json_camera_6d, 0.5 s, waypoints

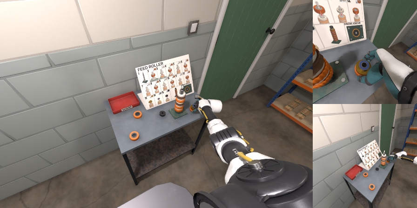R 273 30 979, -39 50 78, 39 -67 63, 51, tips 16 13 125, 24 79 126, 6 79 125, -10 43 56, -22 42 51. Base. Head -26 46. Camera 753, 0 -68 -73
{"arm": {"position": [0.273, 0.030, 0.979], "rotation": [-0.832, -0.550, -0.065, 0.395, -0.672, 0.627], "gripper": 0.051, "thumb": [0.016, 0.013, 0.125], "index": [0.024, 0.079, 0.126], "middle": [0.006, 0.079, 0.125], "ring": [-0.010, 0.043, 0.056], "little": [-0.022, 0.042, 0.051]}, "base": [0.000, 0.000, 0.000], "head": [-0.462, 0.811]}

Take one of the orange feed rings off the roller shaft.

{"arm": {"position": [0.274, 0.032, 0.979], "rotation": [-0.832, -0.551, -0.062, 0.396, -0.669, 0.629], "gripper": 0.083, "thumb": [0.015, 0.000, 0.124], "index": [0.024, 0.093, 0.125], "middle": [0.006, 0.101, 0.125], "ring": [-0.010, 0.041, 0.061], "little": [-0.021, 0.041, 0.054]}, "base": [0.000, 0.000, 0.000], "head": [-0.462, 0.811]}
